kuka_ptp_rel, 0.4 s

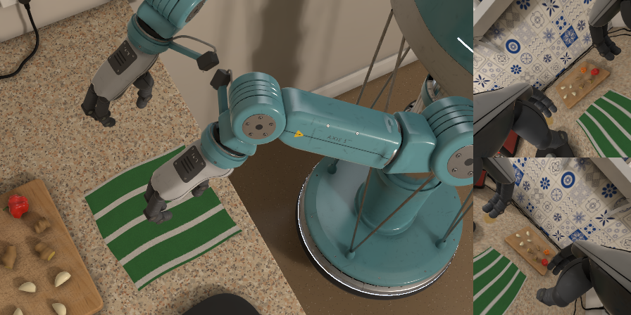R joints 61 5 -38 59 20 -74 26, 648 -107 1145, 0 0 -100, 100 6 0, 39, tips 15 20 125, 21 74 125, 4 74 125. L joints 59 -4 -32 58 6 -79 33, 637 64 1145, 0 0 -100, -100 -6 0, 40, tips 15 -20 125, 21 -74 125, 4 -74 125. Torso joints 509. Camera 788 434 2094, -24 -37 -90, -88 47 4

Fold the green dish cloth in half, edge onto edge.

R: PTP_REL {A1 -0.62, A2 -0.08, A3 1.20, A4 1.70, A5 -1.16, A6 -0.92, A7 -0.28}
R: GRIP(39.2)
L: PTP_REL {A1 -0.55, A2 -0.24, A3 1.06, A4 1.78, A5 -1.20, A6 -0.97, A7 -0.48}
L: GRIP(39.8)
SET_torso({t1 -33.9})
